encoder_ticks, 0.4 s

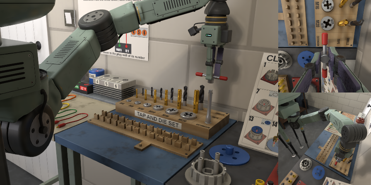R joints -21 116 83 66 68 106 -140, 785 -156 205, -1 0 -100, 100 1 -1, 17. Torso joints 618. Base. Camera -40 -521 416, 75 59 -30, 62 -78 1
1809,3367,2993,2796,2822,3258,455,17,618,0,0,2048

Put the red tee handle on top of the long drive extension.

1803,3353,3001,2812,2833,3238,453,0,618,0,0,2048
